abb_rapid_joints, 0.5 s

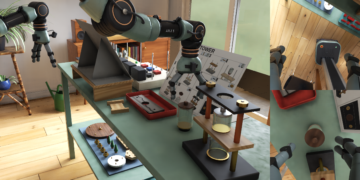R joints 31 21 51 18 -84 27, 549 -432 145, -1 0 -100, 77 -64 -1, 88, tips 0 -53 145, 12 52 147, -12 52 147. L joints -4 0 111 0 -106 90, 390 239 193, 0 0 -100, 0 -100 0, 126, tips 0 75 145, 12 -74 147, -12 -74 147. Torso joints 940. Base. Camera -304 -889 525, 72 60 -36, 64 -77 0
T_ROB_R: MoveAbsJ [30.5,20.9,50.6,18.0,-83.5,26.9], vmax, fine, tool0;
T_ROB_R: g_MoveTo 87.6;
T_ROB_R: Set_thumb [0.0,-52.9,145.5];
T_ROB_R: Set_index [11.5,51.7,146.7];
T_ROB_R: Set_middle [-11.5,51.8,146.5];
T_ROB_L: MoveAbsJ [-4.3,0.3,110.7,0.2,-106.4,90.1], vmax, fine, tool0;
T_ROB_L: g_MoveTo 126.1;
T_ROB_L: Set_thumb [0.0,75.1,145.4];
T_ROB_L: Set_index [11.5,-74.1,146.5];
T_ROB_L: Set_middle [-11.5,-74.1,146.5];
Set_torso [940.4];
Set_base [0.0,0.0,0.0];

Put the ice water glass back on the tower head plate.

T_ROB_R: MoveAbsJ [35.8,18.7,33.7,15.9,-71.7,23.8], vmax, fine, tool0;
T_ROB_R: g_MoveTo 88.1;
T_ROB_R: Set_thumb [0.0,-53.1,145.5];
T_ROB_R: Set_index [11.5,52.1,146.7];
T_ROB_R: Set_middle [-11.5,52.2,146.5];
